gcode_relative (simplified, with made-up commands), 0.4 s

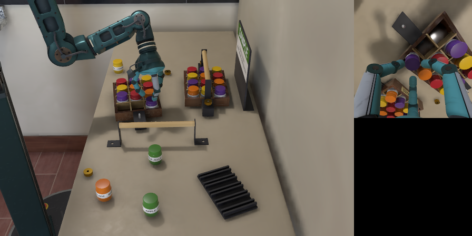R 382 -106 925, 0 1 -100, 3 100 1, 42, tips 0 -29 152, 26 15 152, -25 14 152. Base. Camera -4 -1166 1632, 34 74 -59, 91 -42 -1

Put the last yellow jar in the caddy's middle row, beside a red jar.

G91 G1 X-2.5 Y63.8 Z8.4 A-0.1 B-0.2 C9.1 S64.9
M100 (thumb) 0.0 -5.6 0.4
M100 (index) 3.9 2.2 0.2
M100 (middle) -4.9 3.0 0.1
